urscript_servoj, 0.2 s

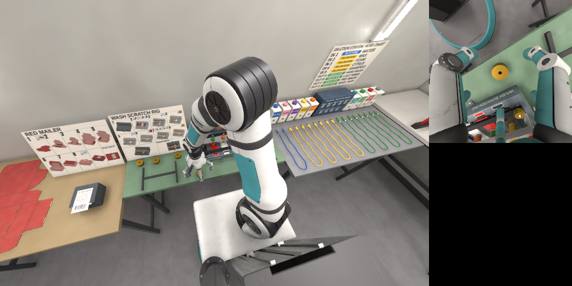R joints -28 21 135 0 24 24, 385 171 80, 0 0 -100, 100 7 0, 131, tips 0 -73 147, 70 -23 147, 43 60 147, -43 59 147, -70 -23 147. Torso joints 721. Base. Head -14 54. Camera 12 170 837, 56 -15 -81, -25 -97 0
servoj([-0.4814, 0.3650, 2.3490, 0.0040, 0.4250, 0.4109])
rq_move(44)
set_thumb([0.000, -0.073, 0.147])
set_index([0.070, -0.023, 0.147])
set_middle([0.043, 0.060, 0.147])
set_ring([-0.043, 0.059, 0.147])
set_little([-0.070, -0.023, 0.147])
set_torso([0.721])
set_base([0.000, 0.000, 0.0000])
set_head([-0.2502, 0.9500])

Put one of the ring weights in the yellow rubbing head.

servoj([-0.4805, 0.3804, 2.3503, 0.0043, 0.4079, 0.4098])
rq_move(66)
set_thumb([0.000, -0.069, 0.147])
set_index([0.059, -0.019, 0.147])
set_middle([0.037, 0.052, 0.147])
set_ring([-0.037, 0.051, 0.147])
set_little([-0.060, -0.020, 0.147])
